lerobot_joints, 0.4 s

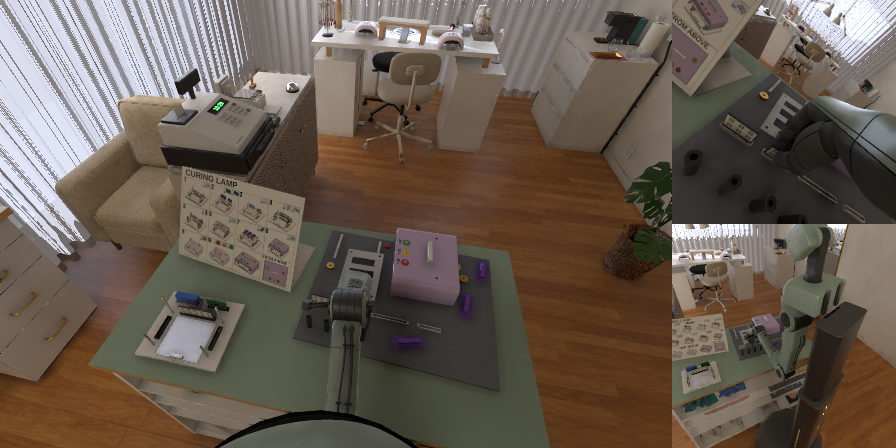R joints 15 0 110 -5 -69 8, 577 -129 52, 6 -2 -100, 92 -38 7, 2, tips 20 44 149, 31 65 151, 8 65 150, -14 48 79. Torso joints 715. Base. Camera 109 -13 867, 69 -11 -72, -16 -99 0
{"j1.pos": 14.7, "j2.pos": 0.2, "j3.pos": 109.5, "j4.pos": -5.2, "j5.pos": -69.1, "j6.pos": 7.7, "grip.pos": 2, "thumb_x.pos": 19.6, "thumb_y.pos": 43.5, "thumb_z.pos": 149.2, "index_x.pos": 31.2, "index_y.pos": 64.7, "index_z.pos": 150.6, "middle_x.pos": 7.7, "middle_y.pos": 64.9, "middle_z.pos": 149.8, "ring_x.pos": -13.5, "ring_y.pos": 48.3, "ring_z.pos": 79.3, "t1.pos": 715.4, "forward.pos": 0.0, "left.pos": 0.0, "turn_left.pos": 0.0}

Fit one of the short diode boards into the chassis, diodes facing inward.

{"j1.pos": 14.7, "j2.pos": 0.7, "j3.pos": 111.4, "j4.pos": -5.1, "j5.pos": -71.4, "j6.pos": 7.5, "grip.pos": 0, "thumb_x.pos": 21.6, "thumb_y.pos": 61.1, "thumb_z.pos": 143.8, "index_x.pos": 29.3, "index_y.pos": 54.7, "index_z.pos": 147.6, "middle_x.pos": 7.3, "middle_y.pos": 59.2, "middle_z.pos": 146.7, "ring_x.pos": -13.5, "ring_y.pos": 48.3, "ring_z.pos": 75.3, "t1.pos": 715.4, "forward.pos": 0.1, "left.pos": 0.0, "turn_left.pos": 0.0}
